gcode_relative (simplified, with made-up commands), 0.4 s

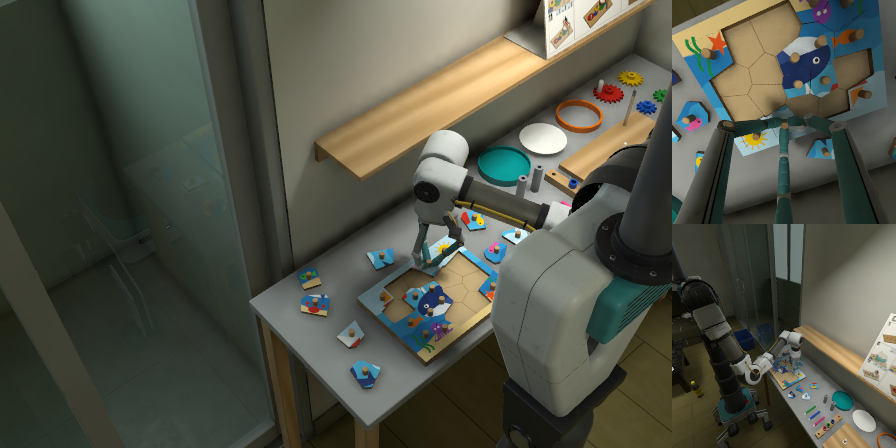R 469 -257 37, 2 3 -100, 77 63 3, 7, tips 0 -9 199, 9 6 199, -8 5 199. Base. Camera -224 515 1262, 54 -41 -73, -64 -77 -4

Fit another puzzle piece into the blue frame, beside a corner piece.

G91 G1 X0.4 Y-0.3 Z-3.1 A0.0 B0.0 C0.0 S0.0
M100 (thumb) 0.0 -4.1 1.5
M100 (index) 8.0 4.0 3.0
M100 (middle) -6.8 3.2 3.2
